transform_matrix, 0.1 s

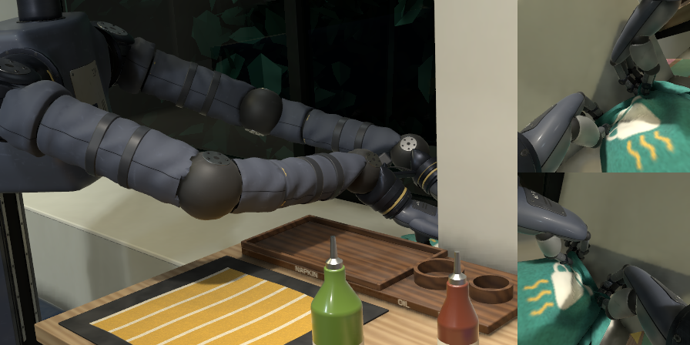R 703 -10 87, 15 9 -99, 98 -14 14, 0, tips 16 44 122, 21 60 125, 4 59 125, -13 54 122, -28 56 109. L 760 81 85, 26 -27 -93, -66 66 -37, 2, tips 15 -44 121, 17 -62 126, 4 -60 125, -13 -52 122, -28 -54 109. Base. Camera 645 -1367 652, -17 95 -27, 98 16 -7
right matrix: 0.122 0.981 0.148 0.703 0.987 -0.136 0.086 -0.010 0.105 0.136 -0.985 0.087; gripper: 0.000; thumb: 0.016 0.044 0.122; index: 0.021 0.060 0.125; middle: 0.004 0.059 0.125; ring: -0.013 0.054 0.122; little: -0.028 0.056 0.109
left matrix: -0.708 -0.655 0.264 0.760 -0.706 0.656 -0.266 0.081 0.001 -0.375 -0.927 0.085; gripper: 0.002; thumb: 0.015 -0.044 0.121; index: 0.017 -0.062 0.126; middle: 0.004 -0.060 0.125; ring: -0.013 -0.052 0.122; little: -0.028 -0.054 0.109
base: 0.000 0.000 0.000

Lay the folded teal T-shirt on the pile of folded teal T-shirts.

right matrix: 0.123 0.981 0.148 0.702 0.987 -0.137 0.086 -0.010 0.104 0.135 -0.985 0.089; thumb: 0.016 0.042 0.121; index: 0.021 0.058 0.124; middle: 0.004 0.061 0.124; ring: -0.012 0.060 0.122; little: -0.028 0.064 0.109
left matrix: -0.708 -0.655 0.264 0.760 -0.707 0.656 -0.266 0.082 0.001 -0.375 -0.927 0.086; gripper: 0.000; thumb: 0.016 -0.041 0.121; index: 0.020 -0.057 0.123; middle: 0.004 -0.061 0.124; ring: -0.012 -0.062 0.122; little: -0.028 -0.063 0.110
